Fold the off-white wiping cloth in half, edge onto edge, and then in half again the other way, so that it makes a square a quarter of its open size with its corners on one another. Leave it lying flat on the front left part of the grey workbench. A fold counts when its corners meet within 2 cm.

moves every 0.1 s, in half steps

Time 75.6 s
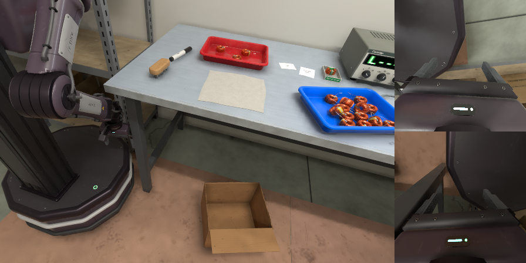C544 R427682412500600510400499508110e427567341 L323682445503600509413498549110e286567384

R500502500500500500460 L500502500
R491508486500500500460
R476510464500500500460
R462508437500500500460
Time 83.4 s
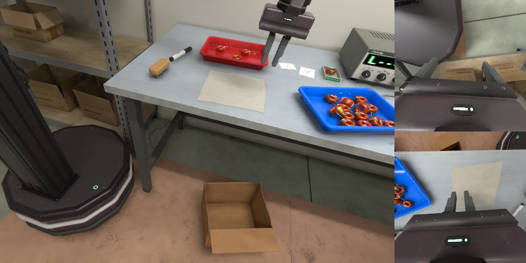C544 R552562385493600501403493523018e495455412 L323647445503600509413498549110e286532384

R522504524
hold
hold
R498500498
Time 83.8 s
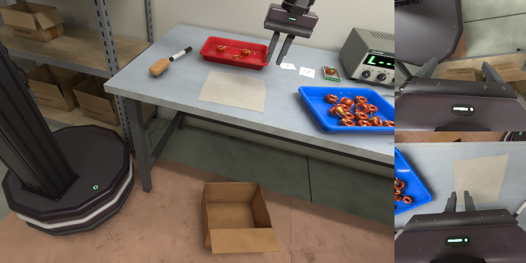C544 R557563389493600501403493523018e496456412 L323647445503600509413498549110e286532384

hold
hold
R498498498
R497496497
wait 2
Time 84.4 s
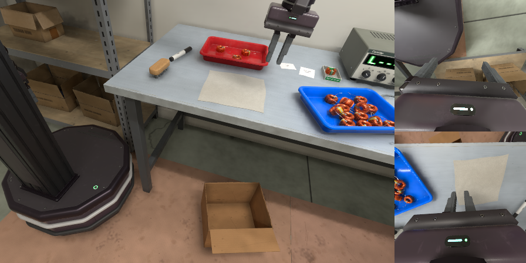C544 R557562389494600501403494523018e496456412 L323647445503600509413498549110e286532384

R498506500
R502532500
R505560497
R509574496
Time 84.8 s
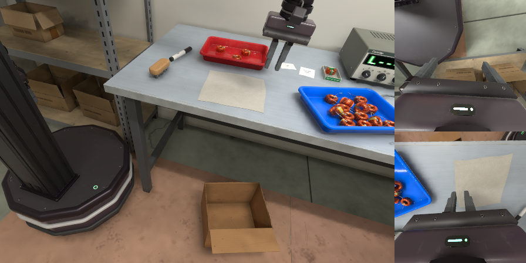C544 R557567389494600501403493523018e498460410 L323647445503600509413498549110e286532384

R510576498
R508574498
R506568499
R504540499e508524480
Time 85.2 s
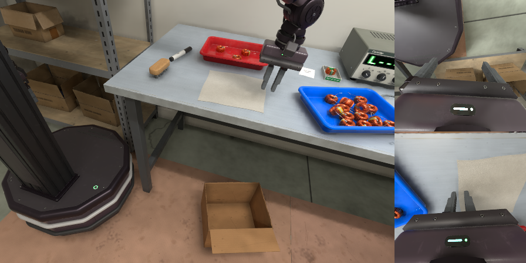C544 R559584388493600501403493523018e501471406 L323647445503600509413498549110e286532384

R500512500
hold
hold
hold
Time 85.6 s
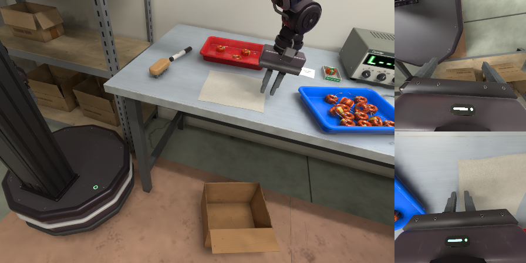C544 R560587388494600501403493523018e502471404 L323647445503600509413498549110e286531384

hold
R500504500
R498508500
R496510501
R496510501e500500490
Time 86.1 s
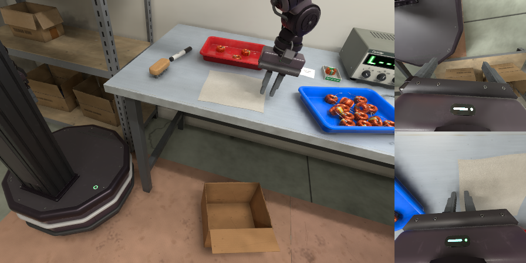C544 R560588388494600501403494523018e502472404 L323647445503600509413498549110e286531384

R497512503e501502487
R498512502
R500510498
R498512498
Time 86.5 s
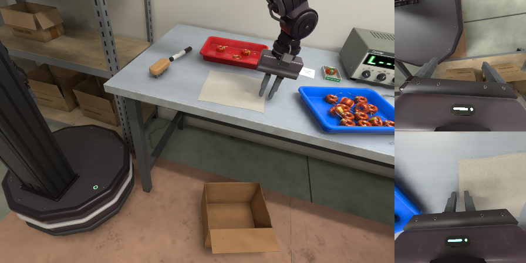C544 R560591389494600501403493523018e502473402 L323647445503600509413498549110e286532384

R498512500
R498512500e501504487
R498512500e501504485
R498500500
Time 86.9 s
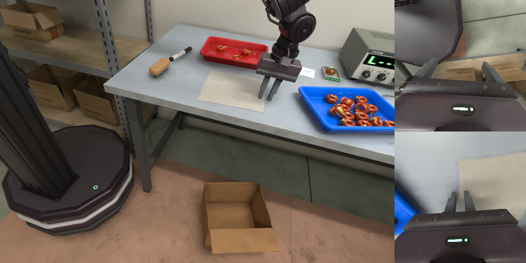C544 R560592389494600501403494523018e502474401 L323647445503600509413498549110e286532384

hold
hold
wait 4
R498502498
R498504498500498500482
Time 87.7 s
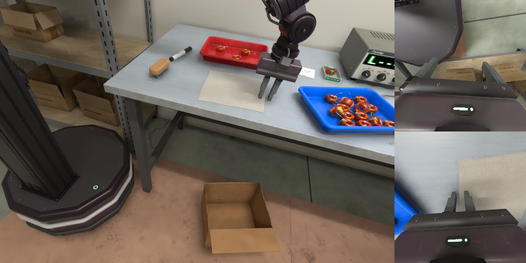C544 R560592389494600501403494523018e502473401 L323647445503600509413498549110e286532384

hold
hold
hold
hold
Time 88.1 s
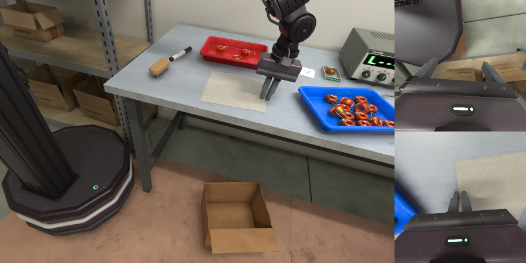C544 R560592389494600501403494522003e502474401 L323647445503600509413498549110e286532384

hold
hold
hold
hold
R496496499498500490500
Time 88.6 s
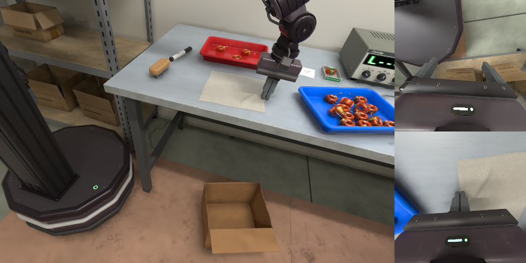C544 R560592389494600501403494522001e502474401 L323647445503600509413498549110e286532384

R496488499496500482500
R494484501495502479500
R494484501495502477500
R492486502495500479500
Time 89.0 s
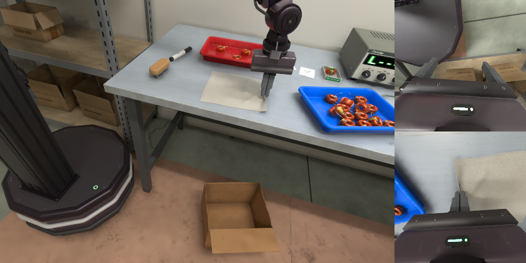C544 R559589389511599497403511523001e500465407 L323647445503600509413498549110e286532384

R488490503496498482500
R492494500498500490500
hold
hold
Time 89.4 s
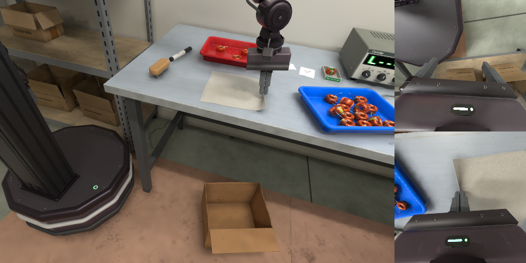C544 R558588389517598496404517522001e498462410 L323647445503600509413498549110e286532384

hold
hold
hold
hold
hold
